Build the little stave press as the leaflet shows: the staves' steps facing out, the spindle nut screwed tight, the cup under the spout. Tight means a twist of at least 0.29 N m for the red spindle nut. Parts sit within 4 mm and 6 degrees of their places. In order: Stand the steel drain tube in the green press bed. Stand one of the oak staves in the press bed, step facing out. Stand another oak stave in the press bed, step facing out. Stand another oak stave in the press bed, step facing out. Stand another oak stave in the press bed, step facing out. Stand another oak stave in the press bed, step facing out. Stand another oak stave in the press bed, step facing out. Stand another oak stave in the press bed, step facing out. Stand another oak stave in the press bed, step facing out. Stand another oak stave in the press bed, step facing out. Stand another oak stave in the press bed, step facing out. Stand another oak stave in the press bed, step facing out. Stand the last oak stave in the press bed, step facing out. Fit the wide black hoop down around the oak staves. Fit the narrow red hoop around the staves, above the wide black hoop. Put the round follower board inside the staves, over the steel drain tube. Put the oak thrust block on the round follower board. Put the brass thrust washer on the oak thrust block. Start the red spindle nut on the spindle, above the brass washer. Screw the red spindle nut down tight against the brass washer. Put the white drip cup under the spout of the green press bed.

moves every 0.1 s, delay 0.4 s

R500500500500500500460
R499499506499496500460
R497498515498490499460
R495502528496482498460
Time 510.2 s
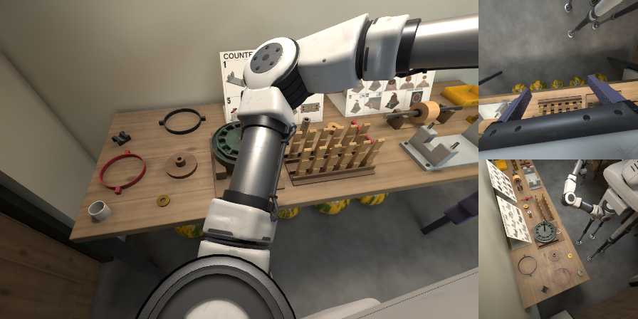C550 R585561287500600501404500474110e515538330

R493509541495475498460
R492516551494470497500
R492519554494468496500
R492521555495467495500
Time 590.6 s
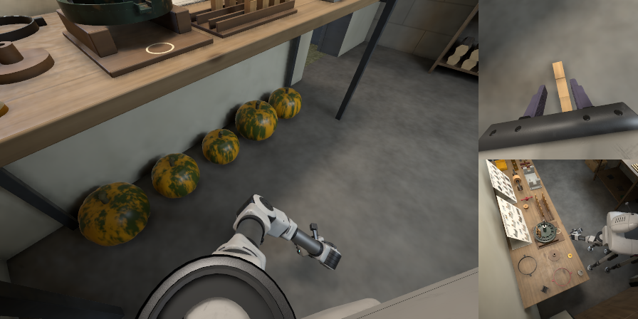C550 R568736340480579558594500533046e511632317

R500516505
R500515502
R500513500500500500500
R499511500
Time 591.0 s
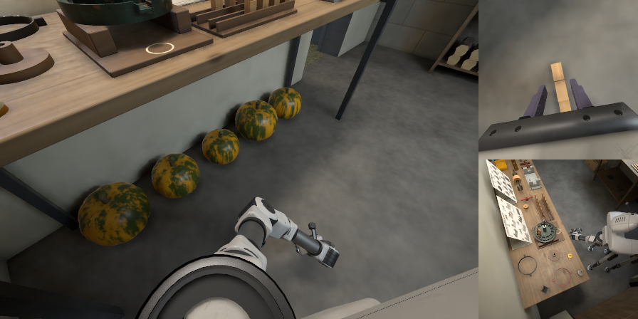C550 R568741343480579558594500533046e513634315

R500507500
R500503500
hold
R500500500500500500460
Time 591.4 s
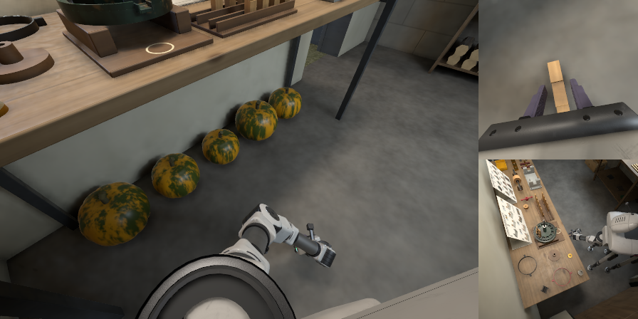C550 R568746344480579558594500533046e516637311

R500500500500500500460
R500500500500500500460
hold
R500500500500500500460
R500500500500500500472
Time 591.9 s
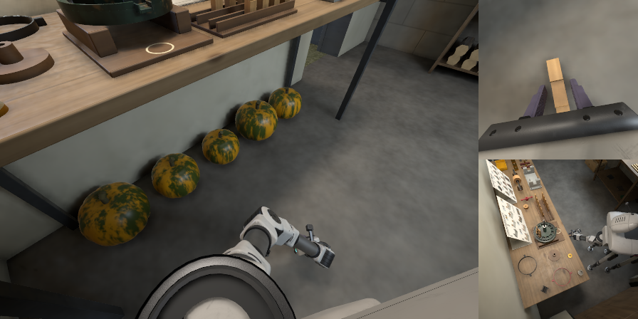C550 R567749344480579558594500533046e517638310

hold
hold
hold
hold
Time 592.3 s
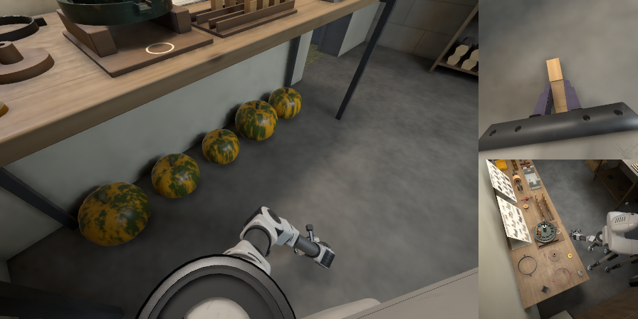C550 R567749344480579558594500533023e517638310

R500490500
R501479500
R502471501
R504470501
R510467501
R516465502
R523462503
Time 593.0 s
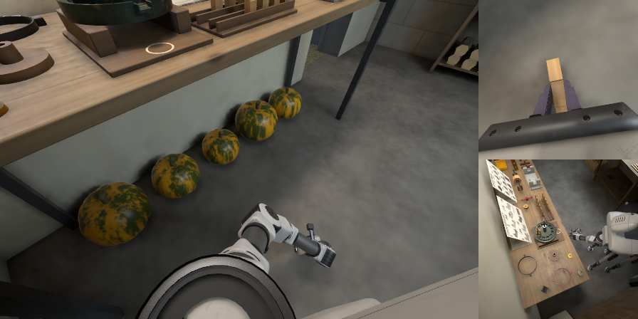C550 R568744344480579558594500533023e514636313

R527460503
R524466502e515484508
R517476502
R509488501
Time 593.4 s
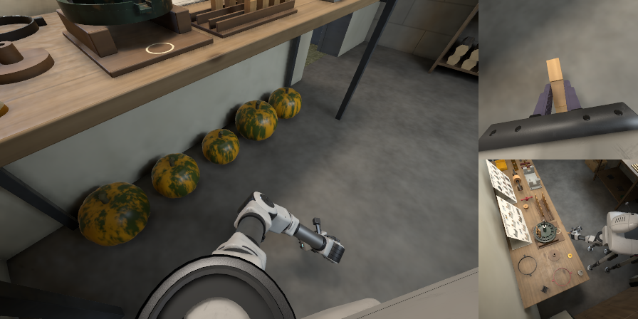C550 R571731344480579558594500533023e512630319

hold
hold
hold
hold
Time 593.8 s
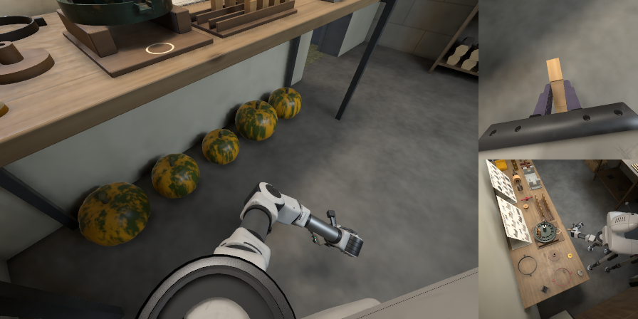C550 R580718345480579558594500533023e517624322

hold
R500499500
R500495500e501496500
R500491500e501492500
R500488500e501488499
R500486500e501486499
R500482500e501482500
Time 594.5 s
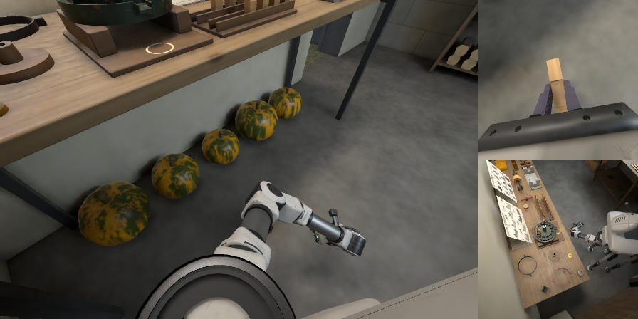C550 R582716345480579558594500533023e517623322

R500479500e501479500
R500476500e500477500
R500473500e500475501
R500472500e499475502
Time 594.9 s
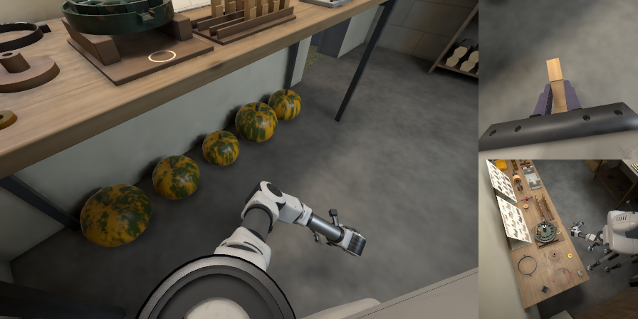C550 R582716345480579558594500533023e517623322

R500474500e500476501
R500476500e500477500
R500477500e501477499
R500476500e501477500
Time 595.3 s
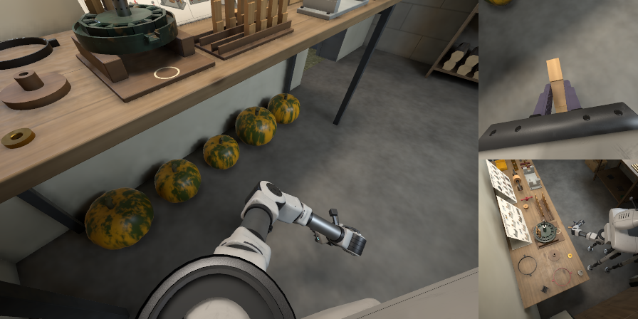C550 R582715345480579558594500533023e517622323

R500477500e501477500
R500477500e501477500
R500477500e501477500
R500478500e501478500
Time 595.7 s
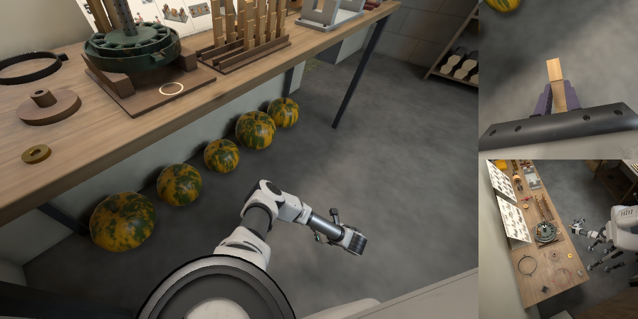C550 R582714345480579558594500533023e517623323

R500479500e501479499
R500478500e501478499
R500476500e500477500
R500477500e500478500
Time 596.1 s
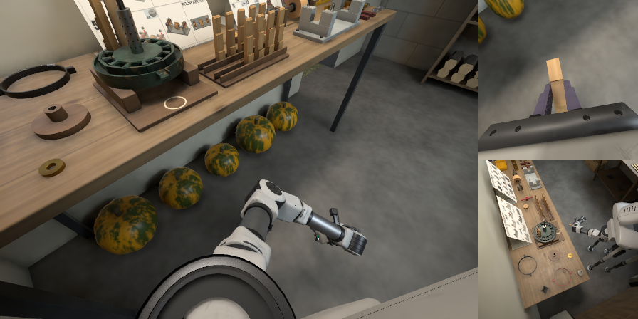C550 R582714345480579558594500533023e517622323

R500477500e500478500
R500478500e501478500
R500478500e501478500
R500478500e501478500
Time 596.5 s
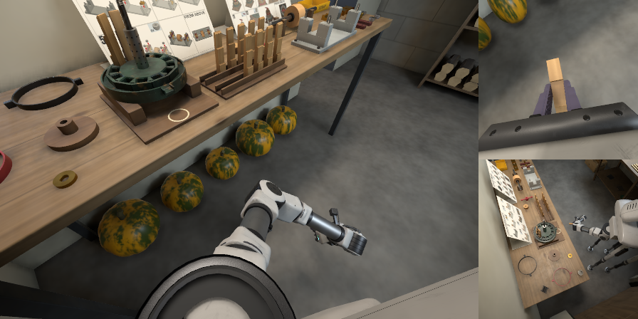C550 R582714345480579558594500533023e517621323

R500478500e501478500
R500479500e501479500
R500480500e500480499
R500478500e500479500
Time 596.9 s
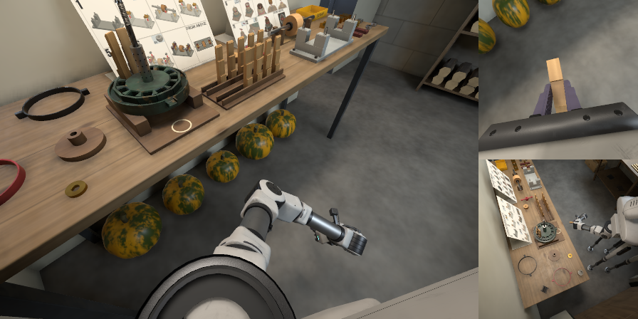C550 R582714345480579558594500533023e517622323

R500478500e500479500
R500478500e500479500
R500478500e501478500
R500478500e501478500
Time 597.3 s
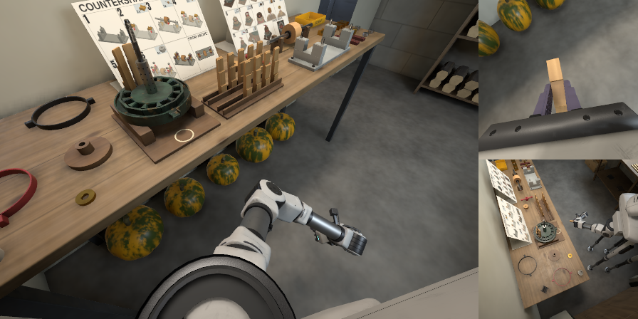C550 R582714345480579558594500533023e517622323

R500478500e501478500
R500479500e501479499
R500478500e501478499
R500477500e500477500
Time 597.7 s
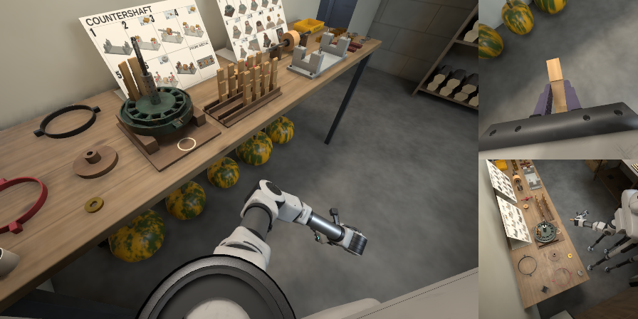C550 R582714345480579558594500533023e517622323

R500476500e500477501
R499478500e500479500
R500478500e501479500
R500479500e501479500
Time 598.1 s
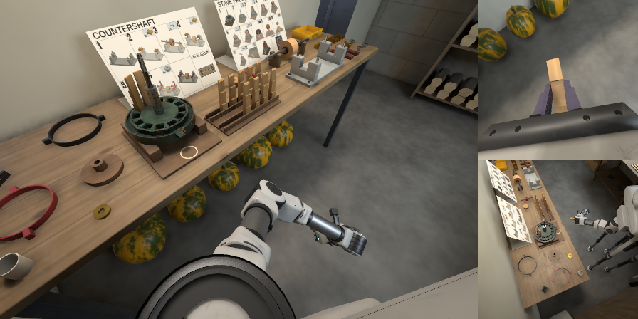C550 R582715345480579558594500533023e517621323

R500480500e501479499
R500482500e502480498
R500485500e502482497
R500488500e502488498
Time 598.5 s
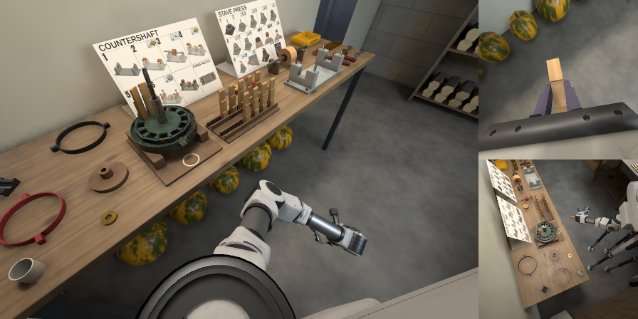C550 R582714345480579558594500533023e517623323

R500492500e501492500
R500495500e501495501
Re500498500
hold
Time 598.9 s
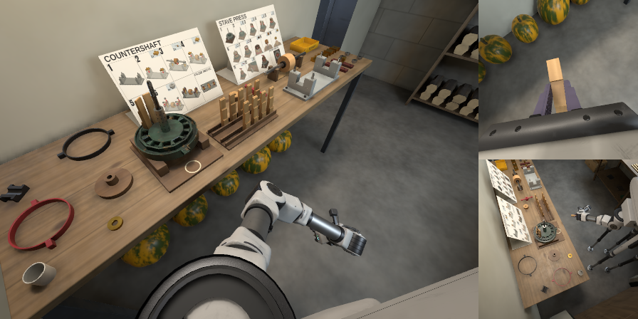C550 R582716345480579558594500533023e517623322

hold
hold
R502486502497505499500
R504471504493512498500
